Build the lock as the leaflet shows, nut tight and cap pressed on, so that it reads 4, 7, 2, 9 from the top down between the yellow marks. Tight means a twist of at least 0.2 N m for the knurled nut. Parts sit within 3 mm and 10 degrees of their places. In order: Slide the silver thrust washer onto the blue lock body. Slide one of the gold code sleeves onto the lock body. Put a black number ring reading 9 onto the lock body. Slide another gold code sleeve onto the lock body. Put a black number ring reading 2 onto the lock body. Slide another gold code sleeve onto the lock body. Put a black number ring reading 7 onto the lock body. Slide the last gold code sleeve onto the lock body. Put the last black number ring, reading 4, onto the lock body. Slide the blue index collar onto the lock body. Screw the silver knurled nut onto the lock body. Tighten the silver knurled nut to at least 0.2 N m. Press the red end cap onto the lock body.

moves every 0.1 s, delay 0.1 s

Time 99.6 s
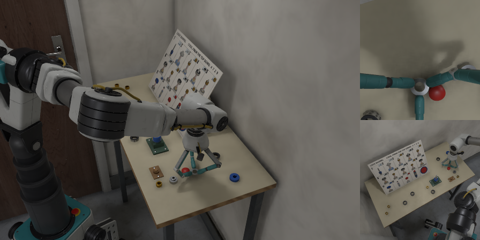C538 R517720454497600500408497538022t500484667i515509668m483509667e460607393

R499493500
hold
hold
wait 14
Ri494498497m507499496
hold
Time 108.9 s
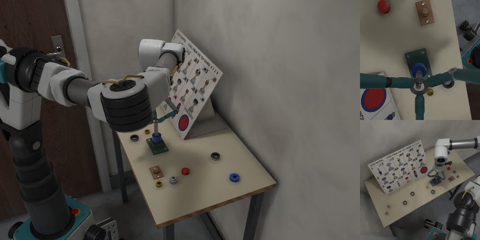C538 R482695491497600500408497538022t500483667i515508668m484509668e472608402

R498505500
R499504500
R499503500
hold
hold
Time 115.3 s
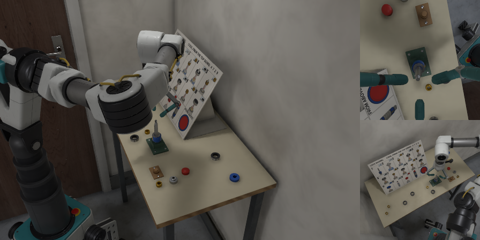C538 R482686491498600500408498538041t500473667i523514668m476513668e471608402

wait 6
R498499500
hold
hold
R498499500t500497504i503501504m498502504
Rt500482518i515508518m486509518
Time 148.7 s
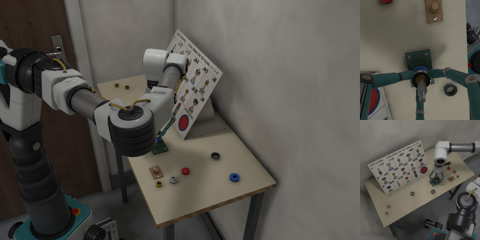C538 R483702491495600501404495528030t500481699i520512700m481511700e474624401

Rt500498499i501501499m499501499
Rt500497500i502502500m498502500
Rt500493500i505503500m496503500
Rt500494501i504502500m496502500
Ri502500500
hold
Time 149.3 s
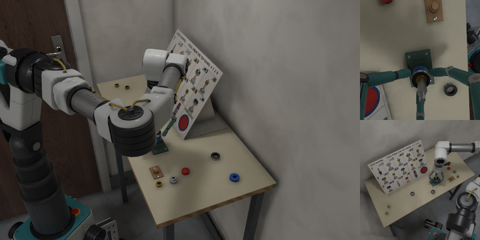C538 R483702491495600501404495528043t500473699i525515699m476514699e474624401

Rt500499500
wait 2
R498497500
R499491500
R499483500
R500470500
R499458502
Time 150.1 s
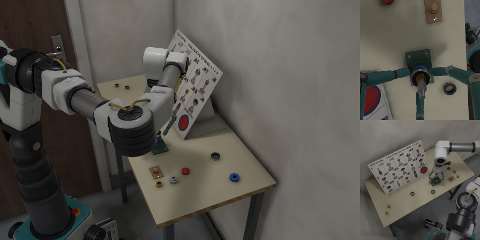C538 R483699491495600501404495528044t500472699i525514699m476514699e474624401

R496452510
R492453519
R486467533499501500500
R480483545
R476497553499502500500
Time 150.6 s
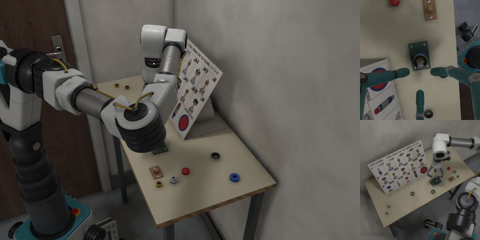C538 R482682497495600502404495529044t500472699i525514699m476514699e480625408

R475504556
R475506556500502500500
R475506556t500502500i498499500m502499500e528515569
R475506556500502499500t500505500i496498500m504498500
R476507555i496498500
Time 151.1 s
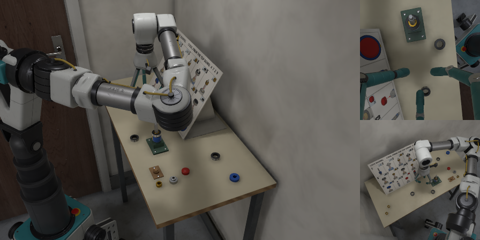C538 R471684522495600500405495531041t500473699i524514699m477514699e499634444

R475508556t500500501i499500500m500499500
R475509556500501500500t500504499i494496499m506496499
R474509555500502500500t500502500i499499500m501499500
R475510554t500506499i495497499m505497499
R475510554501502499500t500499501i501501501m498501501e496506558
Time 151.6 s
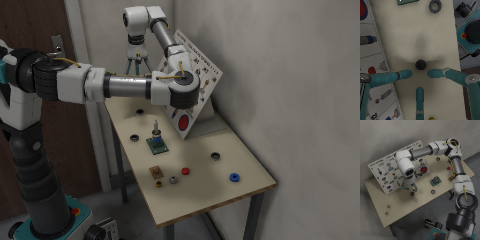C538 R461688546495600499406496533029t500478699i518510699m482510699e502639475

R476510554e493496554
R476509555
R476510555501501499500
R475511554501502499500
R475512553e482503550
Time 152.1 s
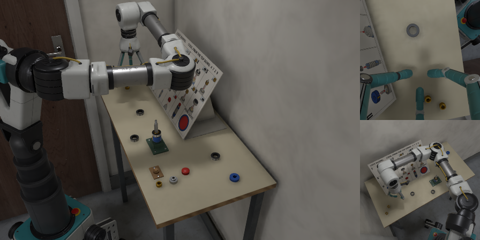C538 R452692567496600499406497535031t500478700i519511700m481511700e499639496

R476515552
R478519549
R484527536500500500500
R490533520
R496531507
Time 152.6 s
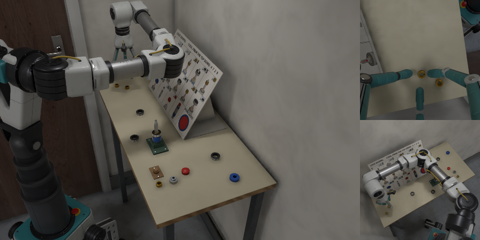C538 R443701589497600499407497536032t500478700i519511700m481511700e489643517

R498522501
R499511500
hold
hold
hold
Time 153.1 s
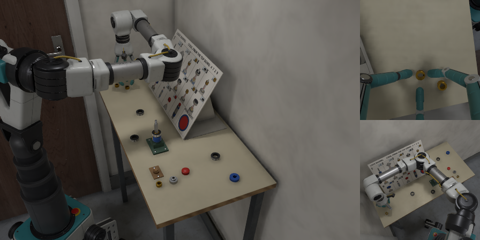C538 R442709590497600499407497536032t500478700i519511700m481511700e489646517

R498499500
R498501500
R498503500501500499500
R498505500
R498506500
R498506500
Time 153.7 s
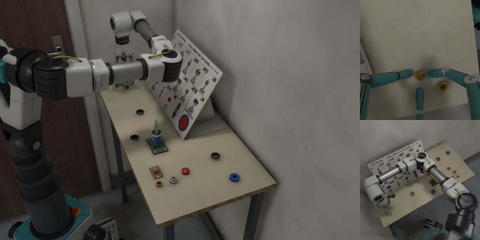C538 R442710591497600500407497536032t500478700i519511700m481511700e489646517

R499506500
R499506500
R499507500
R498507500
R498506500
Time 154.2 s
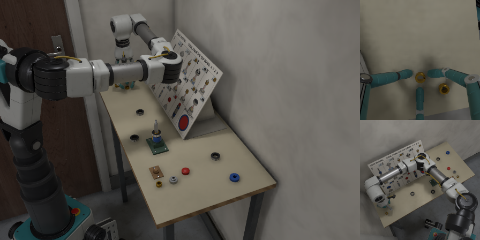C538 R442714591497600500407497536032t500478700i519511700m481511700e489648516

R499504500
R499503500
hold
R499501500
hold
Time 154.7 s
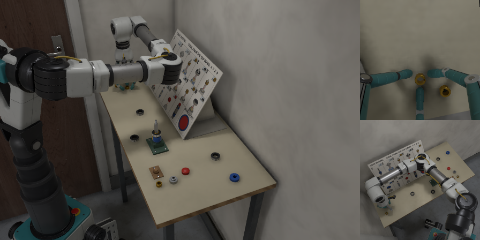C538 R442716591497600500407497536032t500478700i519511700m481511700e489649516

hold
Rt500505500i496498500m504498500
Rt500506500i495497500m505497500
Rt500506500
Rt500506500i495497500m505497500
Rt500506500i495497500m505497500
Rt500506500m505497500
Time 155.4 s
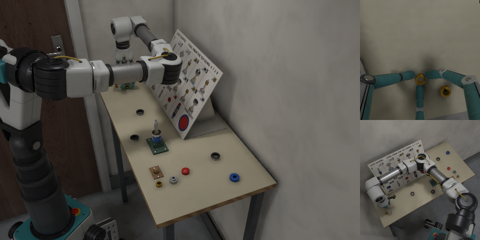C538 R442715591497600500407497536019t500484700i514508700m486508700e489649516

Rt500505498i494497498m506497498
Rt500510495i487493494m513493494
Rt500515494i480489491m520489491
Rt500515494i480489491m520489491
R499499499
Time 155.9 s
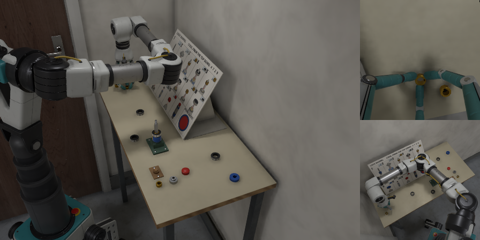C538 R442716591497600500407497536015t500487699i512507699m487507699e489649516

R499498499t500513495m520490492
R498496499t500513496
R498495500
R498494500
hold
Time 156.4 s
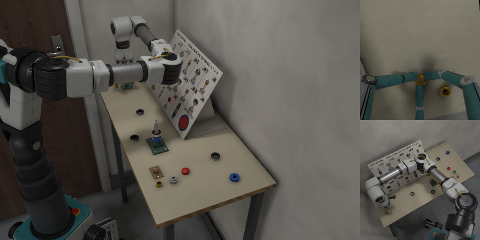C538 R442715591497600500407497536014t500488699i512507699m487507699e489648516

hold
hold
R498492499
R499485498
R501476494i480490492m521491492
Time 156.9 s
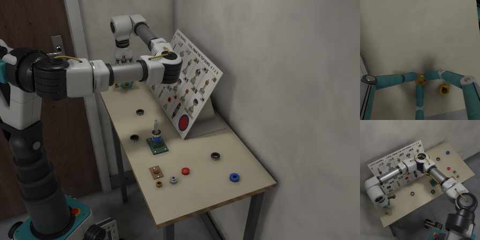C538 R442713591497600500407497536014t500488699i512507699m487507699e489648516

R505471487
R510473474501500500500
R515478463
R517482454500499501500
R518484450
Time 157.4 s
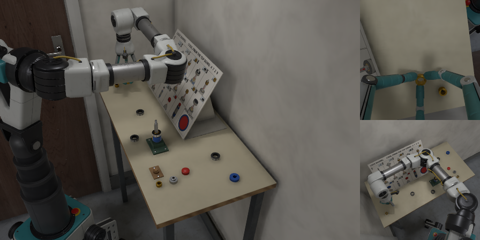C538 R446703582497600502407497536014t500488699i512508699m488507699e493644510

R518484450500498501500
R518485450
R518485451e513490446
R517485452499499500500
R517486453499499500500
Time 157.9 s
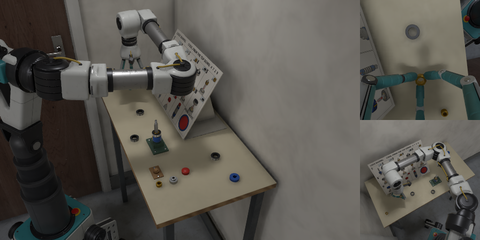C538 R455696559496600502406496534014t500488699i512508699m488507699e501640484

R518486453499499500500t500512496i479491492m521491491
R518485453500498500500
R518485453
R517486453
R517486452499499501500
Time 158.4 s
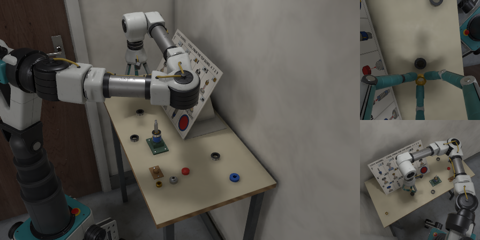C538 R464691539496600503406495533014t500488699i512508699m487507699e502636459

R517486452
R517485451500499501500
R517485451500499500500
R517485451500498500500
R518487451
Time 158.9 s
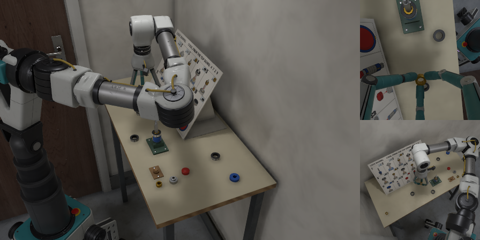C538 R471686520495600503405494531014t500488699i512508699m487507699e497633438

R518489451
R518492451500499500500
R518495452e459492443
R517497456
R515498461
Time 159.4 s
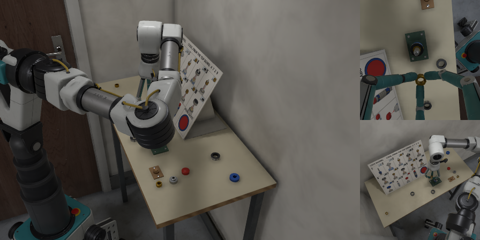C538 R480682498495600503405494529014t500488698i512508699m487507699e480627408

R510502473t500511497m522492491
R505506484499500501500
hold
R500503499500500500500
R499500500
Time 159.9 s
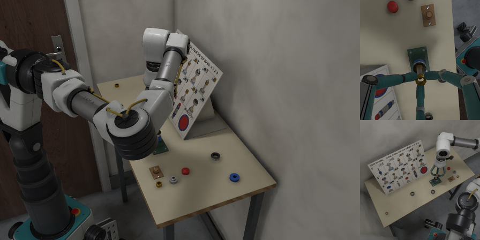C538 R483684491494600503405493529014t500488699i512508699m488508699e474626401

Ri478491491m522491491
hold
hold
hold
R498500501500499500500
R498501501
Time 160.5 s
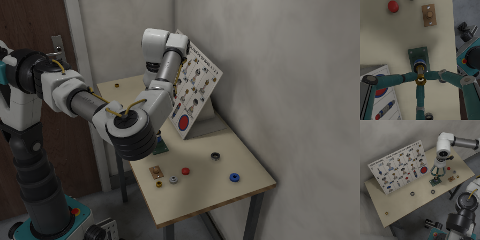C538 R483684491494600503405493529014t500488699i512508699m488508699e473626400

R498502501500498500500
R498503501
R498504500499498500500
R498505500
R498505500
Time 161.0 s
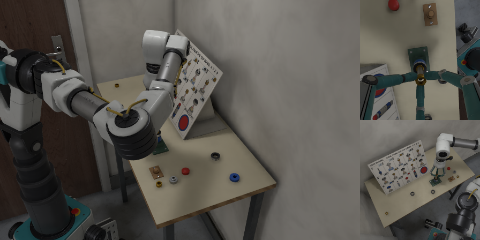C538 R483686491494600503404493527014t500488699i512508699m488508699e474626401

R498504500
R498503500
R498503500
hold
R498501500
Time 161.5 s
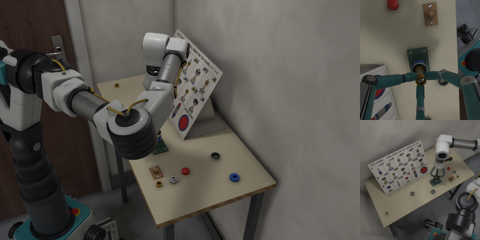C538 R483688491494600502404493527014t500488699i512508699m488508699e474626401

hold
hold
Rt500510497i478492491
hold
hold
hold
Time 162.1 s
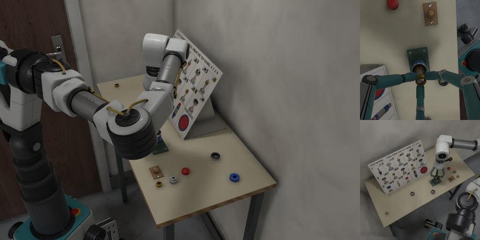C538 R483689491494600502404493527015t500488699i512508699m488508699e474626401

R499499500500501500500
R499500500500502500500
R500501500500503500500
R499501500
R499501500
R498502501
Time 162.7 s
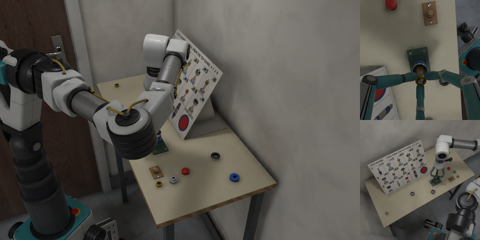C538 R483689491494600502405493529015t500488699i512508699m488508699e474626401

R498502501
R498502501
R499502500
R499503500
R499504500
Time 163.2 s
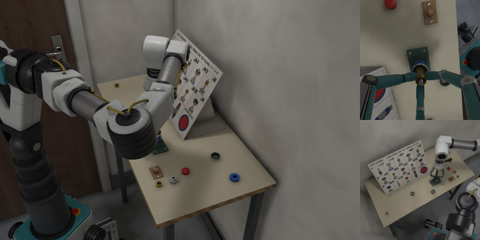C538 R483691491494600502405493529015t500488699i512508699m488508699e474626401

R498504500t500509497m523491490
R498504500
R499504500
R499504500e497503495
R499504500
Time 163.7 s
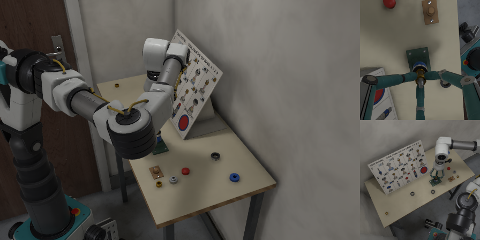C538 R483693491494600502405493529015t500488699i512509699m488508699e473626400

R498504500
R498504500
R498504500i477489490m523491490
R499504499t500512497i482485492m520493492
R499504499t500508498i489488495m514495495
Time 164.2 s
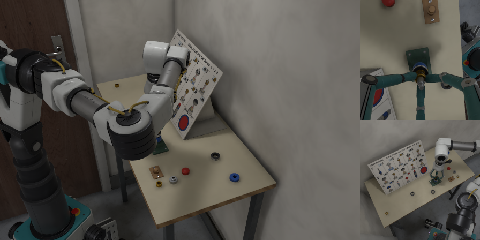C538 R483695491494600502405493529014t500487699i508512698m490507698e473626400

R499504500i490488495
R498504500
R498504501t500509497i490488495
R498503500
R498503500t500510497i489487495
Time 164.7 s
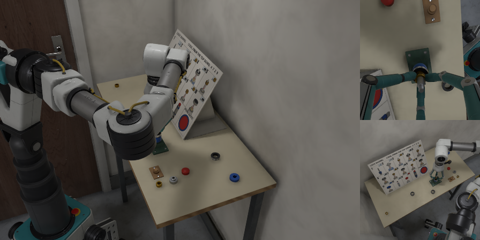C538 R483698491494600502405493529014t500486700i510510698m490508698e473626400

R499503500
R499503500t500512496i486485493m515493494
R499503500t500514495i485484492m517492493
R499502500i484483492m517491493
R499499500
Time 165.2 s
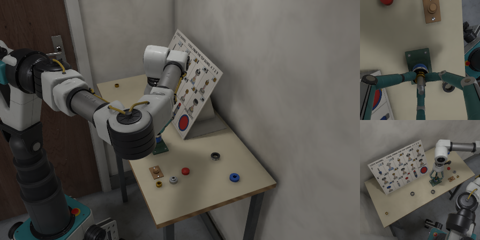C538 R483699491494600502405493529013t500486699i510510699m491507698e473626400

Ri485482492
hold
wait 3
Ri485481491m516491493
R499499500500502500500
R499499499501504500500
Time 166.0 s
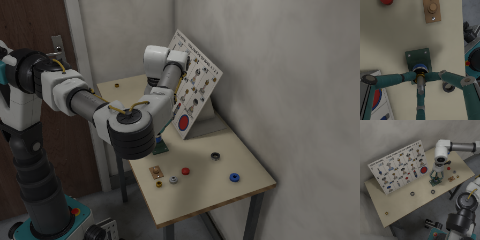C538 R483699491494600502405493529013t500486699i511509699m491507698e473626400

R499500499501506499500i486481492m515490494
R499500499500507499500
R499500499500506500500
hold
R499500499
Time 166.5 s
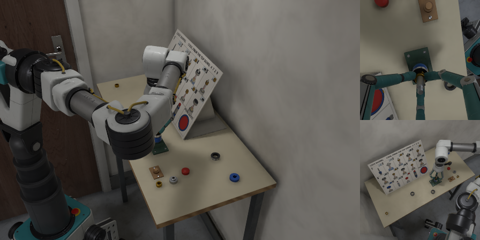C538 R483699491494600503407494537013t500486699i512507699m491506698e473626400

Ri485481491m513491494
hold
hold
R499499500
hold
Rt500515495m512490495
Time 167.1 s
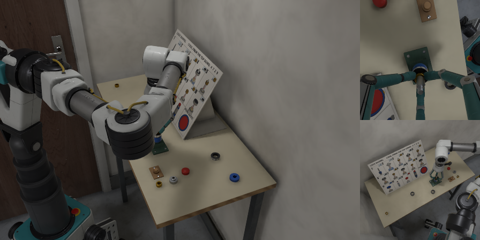C538 R483699491494600504408493538013t500485699i512507699m491506698e473626400

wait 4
Ri485482492m511491495
Rt500512496i488487494m508493496
Rt500504499i496495498m503498499
Rt500499500i501500500m499500500
Rt500499500i501500500m499501500
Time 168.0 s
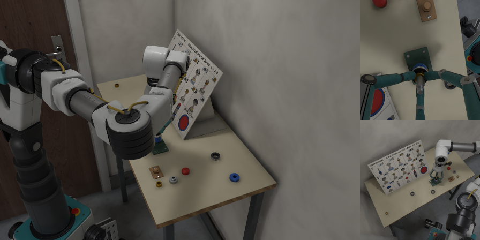C538 R483699491494600503408493538014t500485699i512507699m491506698e473626400

Rt500498500i502500500m498501500
Rt500498500i502500500m498501500
Rt500494500i505502500m494503500
Rt500491500i510505500m490505500
Ri508505500m491504501
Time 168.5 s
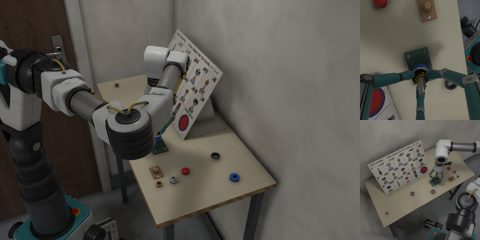C538 R483699491494600503408493538026t500479700i517510699m485509699e473626400

Ri504503501m494503501
hold
Ri499500500
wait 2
R498492499
R498484499
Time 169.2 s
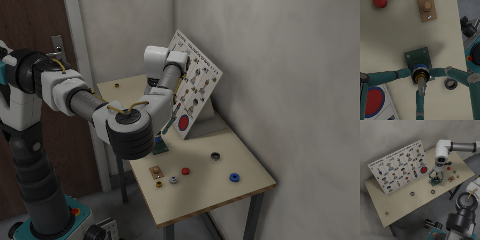C538 R483699491494600503408493538039t500474700i523513699m478513700e473626400

R497471499499499499500
R499462500499496499500
R508459497499490499500
R519463493500484499500
R532474488500479499500e498503498
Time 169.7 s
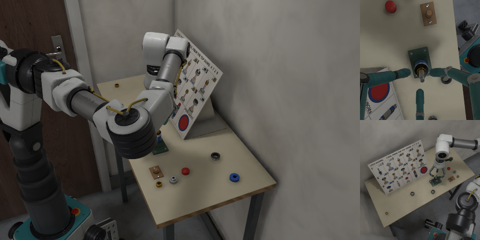C538 R485686491495600502405494531039t500474700i523513699m478513700e474625401

R540487486500478499500
R546499485500477499500
R548507485500477498500
R546512485499477498500
R544516486499477498500t500497500i503501500m497502500e501503501
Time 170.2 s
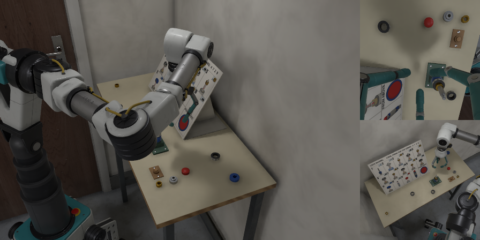C538 R505684485495600501400495496039t500474700i523513699m478513700e473626400

R544517486499477498500
R545518486500477498500
R546518486500477498500
R545519485500478498500
R543522486499479498500
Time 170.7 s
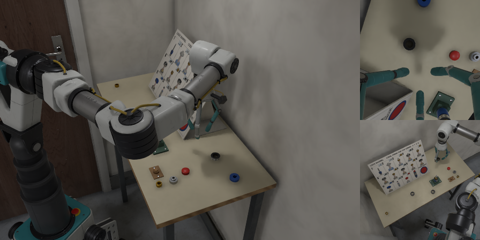C538 R522691480496600499406496466046t500471700i525514699m475515700e475627402

R538527488499482498500
R526533492499488498500
R513536495e503505502
R504531497
R500521499
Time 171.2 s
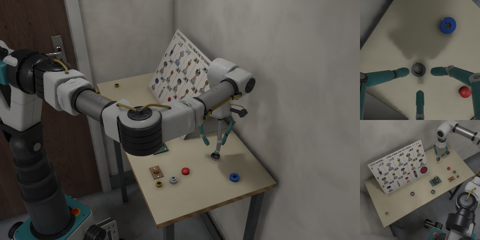C538 R535706477498600497415497448046t500471700i525514699m475515700e478628405

R499512499
R498504500
hold
hold
hold
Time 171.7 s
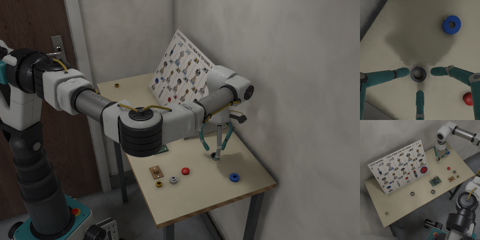C538 R535709476498600497415497448046t500471700i525514699m475515700e478628405

hold
R499500500
R500501501
R500503501
R500504501
R500505501
R500506501
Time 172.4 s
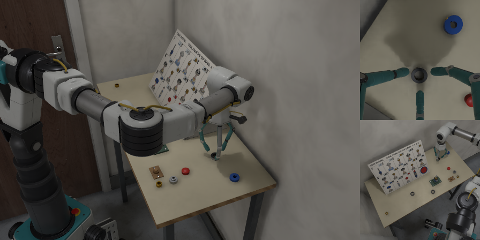C538 R535711477498600497415497448046t500471700i525514699m475515700e478628405

R500506501
R500506501
R500505500
R500505500
R499504500
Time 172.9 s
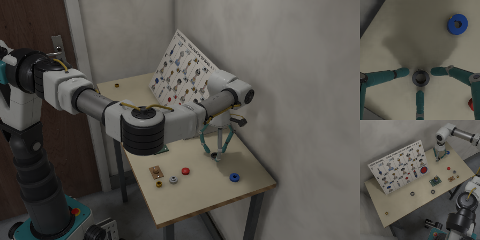C538 R536714477498600497415497448046t500471700i525514699m475515700e479628406

R499503500501499500500
R498502500
hold
hold
hold
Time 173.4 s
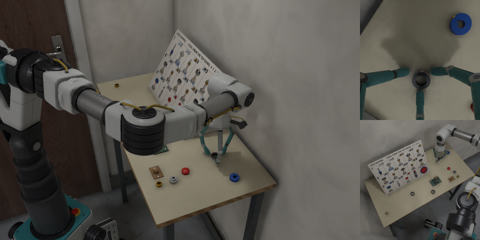C538 R536715477498600498415498447046t500471700i525514699m475515700e479628406

Rt500504500i497499500m503498500
Rt500505500i496498500m504497500
Rt500505500i496498500m504497500
Rt500505500i496498500m505497500
Rt500505500i496498500m505498500
Rt500505500i496498500m505498500
